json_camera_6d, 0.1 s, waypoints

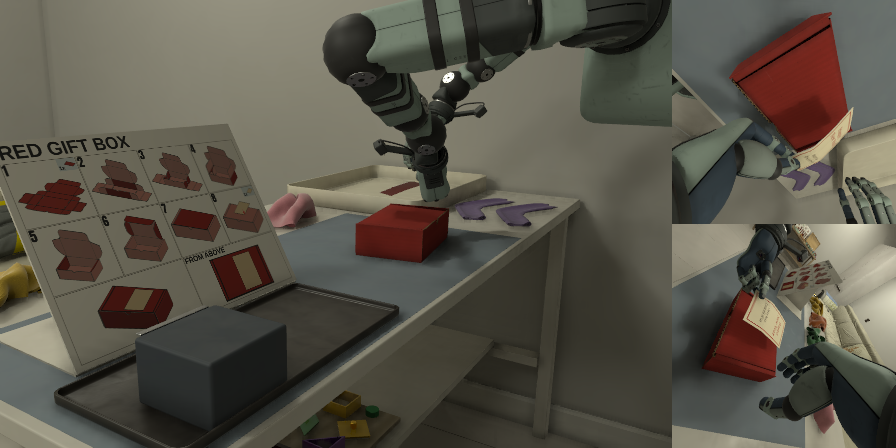R 205 -133 1391, 0 97 23, -81 13 -57, 39, tips 12 14 105, 18 65 105, 4 66 105, -11 66 102. L 184 -84 1234, 10 -15 98, -25 -96 -12, 0, tips 13 -34 105, 15 -42 105, 5 -37 56, -8 -35 49. Base. Camera 1123, 1 -97 -23
{"right": {"position": [0.205, -0.133, 1.391], "rotation": [0.589, 0.189, -0.785, -0.808, 0.133, -0.574], "gripper": 0.039, "thumb": [0.012, 0.014, 0.105], "index": [0.018, 0.065, 0.105], "middle": [0.004, 0.066, 0.105], "ring": [-0.011, 0.066, 0.102]}, "left": {"position": [0.184, -0.084, 1.234], "rotation": [-0.963, 0.235, 0.130, -0.250, -0.961, -0.117], "gripper": 0.000, "thumb": [0.013, -0.034, 0.105], "index": [0.015, -0.042, 0.105], "middle": [0.005, -0.037, 0.056], "ring": [-0.008, -0.035, 0.049]}, "base": [0.000, 0.000, 0.000]}

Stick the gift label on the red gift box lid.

{"right": {"position": [0.180, -0.121, 1.368], "rotation": [0.671, 0.173, -0.721, -0.741, 0.151, -0.654], "gripper": 0.039, "thumb": [0.012, 0.014, 0.105], "index": [0.017, 0.065, 0.105], "middle": [0.004, 0.065, 0.105], "ring": [-0.011, 0.066, 0.102]}, "left": {"position": [0.176, -0.071, 1.241], "rotation": [-0.944, 0.299, 0.136, -0.312, -0.946, -0.084], "gripper": 0.000, "thumb": [0.014, -0.042, 0.103], "index": [0.015, -0.038, 0.103], "middle": [0.005, -0.037, 0.056], "ring": [-0.008, -0.035, 0.050]}, "base": [0.000, 0.000, 0.000]}
